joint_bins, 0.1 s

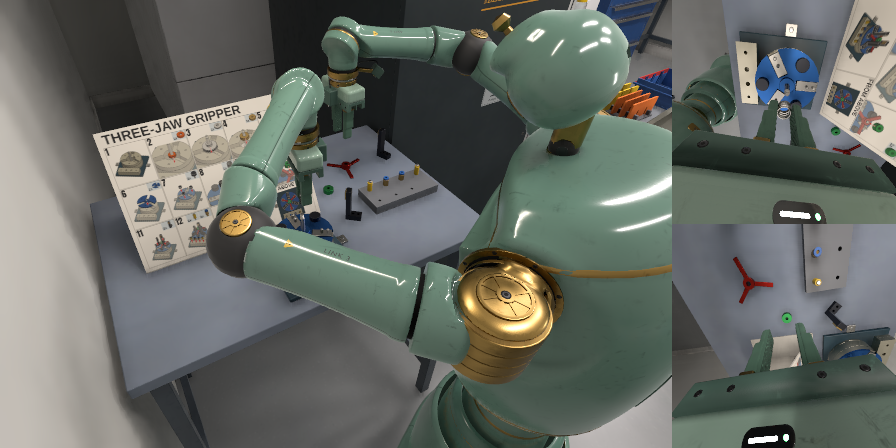R joints 114 33 -92 79 -121 119 118, 580 -198 175, 0 0 -100, -93 38 0, 33. L joints 104 19 -77 91 142 -132 -3, 501 57 172, -1 1 -100, 83 -56 -1, 18. Torso joints 260. Base. Camera 77 567 685, 42 -62 -67, -83 -56 0

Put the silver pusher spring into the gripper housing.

127 128 128 128 128 127 128 75 120 128 131 129 122 127 128 0 130 128 128 128
